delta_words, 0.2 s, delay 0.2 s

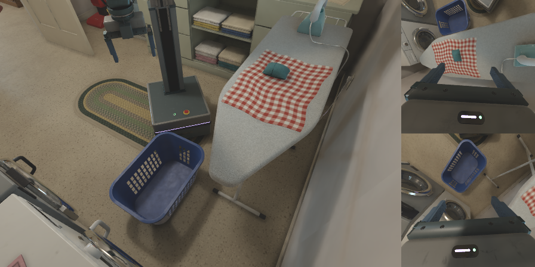R -229 396 652, 0 100 0, 97 0 23, 110. L 393 257 998, -28 92 -27, 68 39 62, 110. Camera 1469, -3 78 62, 100 4 0

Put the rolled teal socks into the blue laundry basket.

R away 1 L right 69 down 63 near 14 tipnear 2 ccw 8 tipright 6
